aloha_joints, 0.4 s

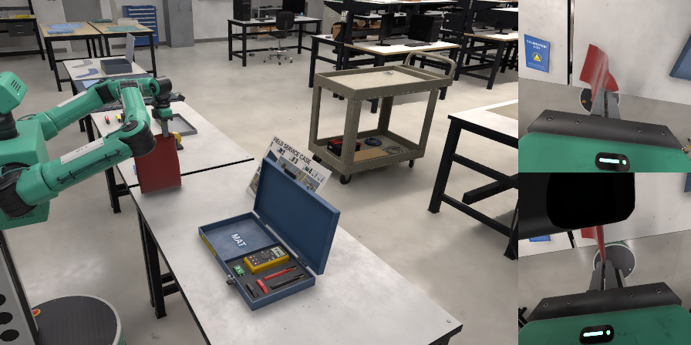R joints 110 6 -83 90 -71 98 -98, 489 93 307, 0 0 -100, 10 -100 0, 4. L joints 108 26 -86 86 -74 102 67, 612 99 308, -1 -1 -100, 9 -100 0, 4. Torso joints 600. Base. Camera 319 -1487 942, 38 80 -46, 91 -42 2
[1.883, 0.455, -1.509, 1.496, -1.296, 1.783, 1.165, 0.03, 1.911, 0.103, -1.449, 1.578, -1.234, 1.719, -1.717, 0.04, 0.600, 0.000, 0.000, 0.000]

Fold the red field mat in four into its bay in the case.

[1.875, 0.457, -1.510, 1.501, -1.305, 1.776, 1.167, 0.02, 1.903, 0.105, -1.453, 1.586, -1.239, 1.712, -1.715, 0.02, 0.640, 0.000, 0.000, 0.000]
